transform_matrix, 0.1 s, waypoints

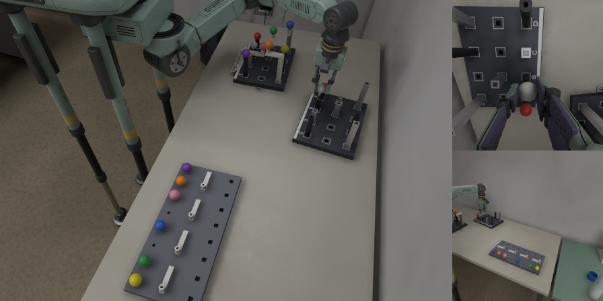R 712 101 131, -1 0 -100, -99 12 1, 27. Base. Camera 667 -814 876, -19 60 -78, 96 28 -1
matrix: -0.117 -0.993 -0.006 0.712 -0.993 0.117 -0.003 0.101 0.004 0.005 -1.000 0.131; gripper: 0.027
base: 0.000 0.000 0.000

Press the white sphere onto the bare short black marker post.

matrix: -0.116 -0.993 0.000 0.716 -0.993 0.116 0.000 0.110 0.000 0.000 -1.000 0.114; gripper: 0.000
base: 0.000 0.001 0.000
